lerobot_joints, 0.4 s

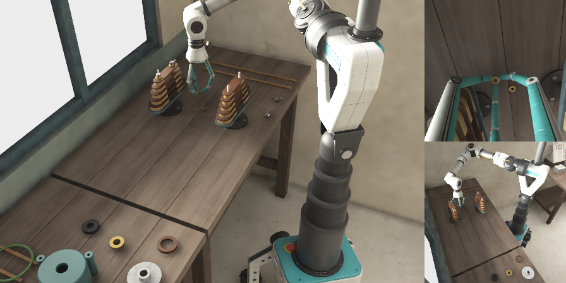R joints 49 97 -70 97 -88 67 77, 354 -551 47, 0 0 -100, -25 97 0, 19, tips 0 -15 199, 14 8 199, -14 8 199. Torso joints 369. Base. Camera 546 1008 1051, -12 -77 -63, -98 17 -3
{"j1.pos": 48.7, "j2.pos": 96.6, "j3.pos": -69.8, "j4.pos": 97.4, "j5.pos": -88.5, "j6.pos": 67.0, "j7.pos": 76.7, "grip.pos": 11, "thumb_x.pos": 0.0, "thumb_y.pos": -15.0, "thumb_z.pos": 198.6, "index_x.pos": 14.2, "index_y.pos": 7.8, "index_z.pos": 199.2, "middle_x.pos": -13.8, "middle_y.pos": 7.7, "middle_z.pos": 198.9, "t1.pos": 369.5, "forward.pos": 0.0, "left.pos": 0.0, "turn_left.pos": 0.0}

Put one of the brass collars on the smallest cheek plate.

{"j1.pos": 49.0, "j2.pos": 96.9, "j3.pos": -69.2, "j4.pos": 97.6, "j5.pos": -88.2, "j6.pos": 67.9, "j7.pos": 76.6, "grip.pos": 2, "thumb_x.pos": 0.0, "thumb_y.pos": -13.2, "thumb_z.pos": 197.6, "index_x.pos": 9.4, "index_y.pos": 6.1, "index_z.pos": 197.9, "middle_x.pos": -9.5, "middle_y.pos": 6.0, "middle_z.pos": 197.5, "t1.pos": 369.5, "forward.pos": 0.0, "left.pos": 0.0, "turn_left.pos": 0.0}
